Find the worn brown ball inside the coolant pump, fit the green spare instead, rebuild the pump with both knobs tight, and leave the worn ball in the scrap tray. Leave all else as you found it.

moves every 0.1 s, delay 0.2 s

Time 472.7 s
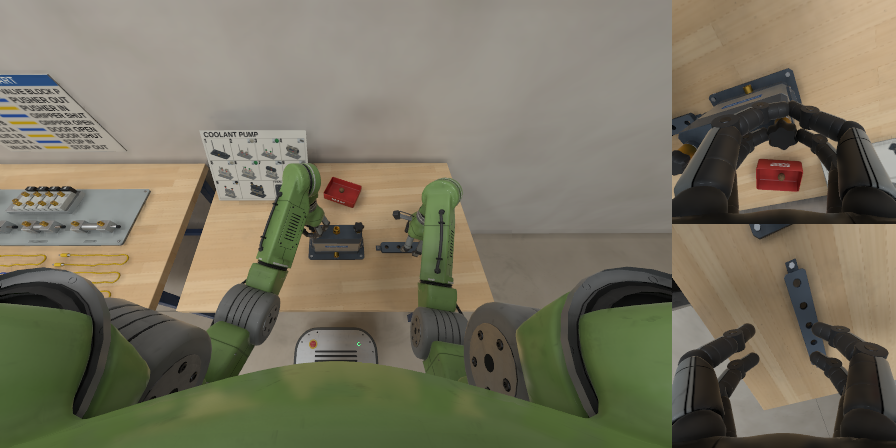C560 R560671332499600501531500595059t519462647i518537647m482538646r482462647e549625257 L477666339500600500406500533000t518508641i518499638m482477646r482521645e454618266 E500560

L497498498501513500500
L498498498501509500500
hold
hold
hold
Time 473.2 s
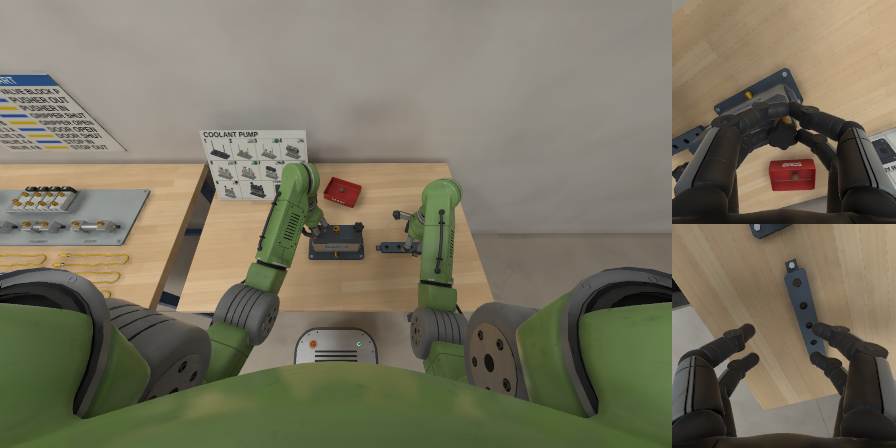C560 R560671332499600501531500595059t519462647i518537647m482538646r482462647e548625257 L476666339500600500412500548000t518508641i518499638m482477646r482521645e454618266 E500560

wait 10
L498498498500507500500
L498498499500512500500
L498498499500514500500
L498498499501513500500
L499498499501509500500
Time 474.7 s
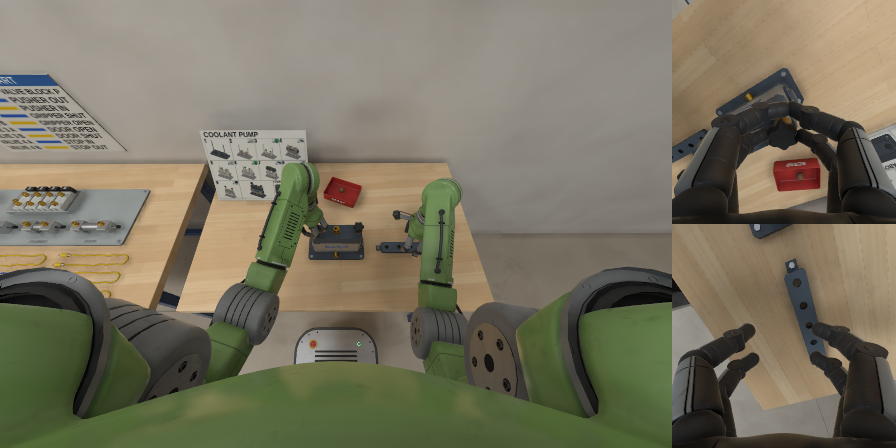C560 R560671332499600501531500595059t519462647i518537647m482538646r482462647e548625257 L476666339500600500416500554000t518508641i518499638m482477646r482521645e454617266 E500560

L499498498
hold
hold
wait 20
L500498498500501500500
L500498497500499500500
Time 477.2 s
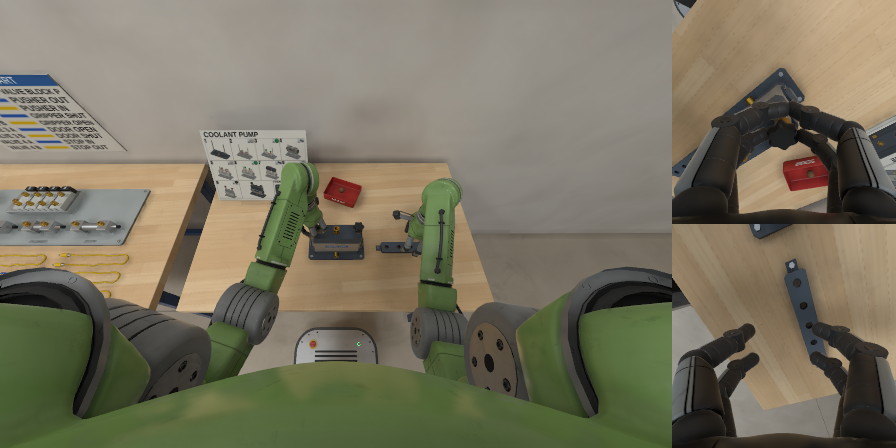C560 R560671332499600501531500595059t519462647i518537647m482538646r482462647e549625257 L476666340500600500422500562000t518508641i518499638m482477646r482521646e454617266 E500560

L500498497500498500500
L500498497500498500500
hold
L500498498
hold
